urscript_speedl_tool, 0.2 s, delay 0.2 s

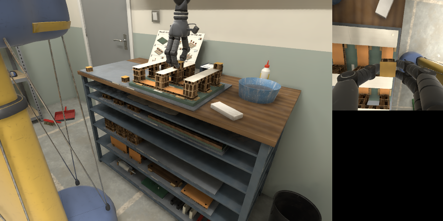R 57 199 867, -2 100 0, -62 -1 -78, 34, tips 0 -28 176, 15 28 177, -15 28 177. Base. Camera 1267, 0 46 89, 100 -1 0

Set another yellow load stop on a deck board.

speedl(in_tool([0.205, 0.029, 0.024, 0.00, 0.00, 0.00]), a=5)
rq_move(223)
set_thumb([0.000, 0.000, 0.000])
set_index([0.000, 0.000, 0.000])
set_middle([0.000, 0.000, 0.000])
set_base([0.000, 0.000, -0.01])
